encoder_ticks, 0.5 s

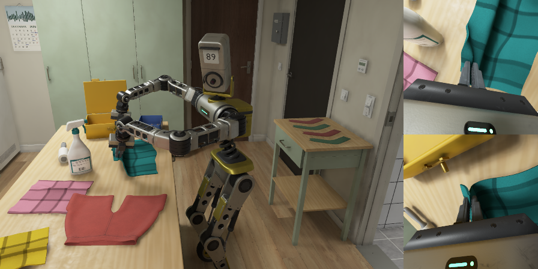R joints 115 63 -123 90 -86 70 -54, 500 -401 78, 20 -5 -98, -96 21 -20, 7. L joints 86 19 -82 75 92 -68 -40, 550 -20 100, 16 -44 -88, -98 4 -20, 6. Torso joints 423. Base. Camera 666 1366 746, -34 -86 -37, -93 36 1
3358,2770,647,3070,1070,2850,1437,7,3029,2259,1111,2900,3092,1273,1589,6,423,0,0,2048

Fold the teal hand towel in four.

3402,2860,641,3216,964,2833,1520,8,3050,2323,1092,3049,3053,1290,1584,7,423,0,0,2048
